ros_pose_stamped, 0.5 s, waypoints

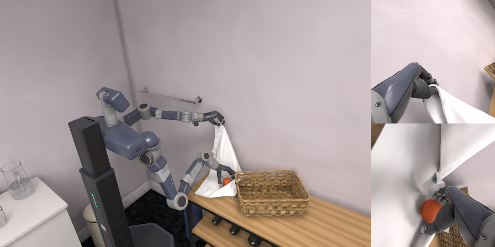R 455 -448 39, -18 -43 -89, 92 -39 0, 86, tips 15 -4 125, 21 97 125, 4 98 125, -13 98 122, -28 98 105. L 589 -339 361, 47 -48 -74, -52 53 -67, 0, tips 14 -38 125, 21 -50 126, 5 -51 126, -12 -47 122, -28 -49 110. Camera -544 -1021 999, 68 60 -42, 63 -78 -8
right_pose: {position: {x: 0.4554, y: -0.4484, z: 0.0388}, orientation: {x: 0.809, y: 0.538, z: -0.198, w: 0.133}}
right_gripper: {position: 0.0860}
right_thumb: {thumb_x: 0.0149, thumb_y: -0.0035, thumb_z: 0.1245}
right_index: {index_x: 0.0210, index_y: 0.0973, index_z: 0.1250}
right_middle: {middle_x: 0.0041, middle_y: 0.0976, middle_z: 0.1253}
right_ring: {ring_x: -0.0126, ring_y: 0.0983, ring_z: 0.1217}
right_little: {little_x: -0.0276, little_y: 0.0984, little_z: 0.1054}
left_pose: {position: {x: 0.5888, y: -0.3394, z: 0.3608}, orientation: {x: -0.355, y: 0.863, z: -0.334, w: 0.137}}
left_gripper: {position: 0.0000}
left_thumb: {thumb_x: 0.0145, thumb_y: -0.0383, thumb_z: 0.1254}
left_index: {index_x: 0.0213, index_y: -0.0503, index_z: 0.1256}
left_middle: {middle_x: 0.0046, middle_y: -0.0513, middle_z: 0.1262}
left_ring: {ring_x: -0.0122, ring_y: -0.0470, ring_z: 0.1219}
left_little: {little_x: -0.0277, little_y: -0.0488, little_z: 0.1097}

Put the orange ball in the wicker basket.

right_pose: {position: {x: 0.4552, y: -0.4483, z: 0.0386}, orientation: {x: 0.809, y: 0.537, z: -0.198, w: 0.133}}
right_gripper: {position: 0.0800}
right_thumb: {thumb_x: 0.0149, thumb_y: -0.0017, thumb_z: 0.1246}
right_index: {index_x: 0.0210, index_y: 0.0940, index_z: 0.1250}
right_middle: {middle_x: 0.0041, middle_y: 0.0958, middle_z: 0.1253}
right_ring: {ring_x: -0.0125, ring_y: 0.0913, ring_z: 0.1217}
right_little: {little_x: -0.0277, little_y: 0.0944, little_z: 0.1075}
left_pose: {position: {x: 0.5889, y: -0.3394, z: 0.3609}, orientation: {x: -0.355, y: 0.863, z: -0.334, w: 0.137}}
left_thumb: {thumb_x: 0.0187, thumb_y: -0.0723, thumb_z: 0.1089}
left_index: {index_x: 0.0189, index_y: -0.0307, index_z: 0.1169}
left_middle: {middle_x: 0.0051, middle_y: -0.0423, middle_z: 0.1205}
left_little: {little_x: -0.0275, little_y: -0.0497, little_z: 0.1096}
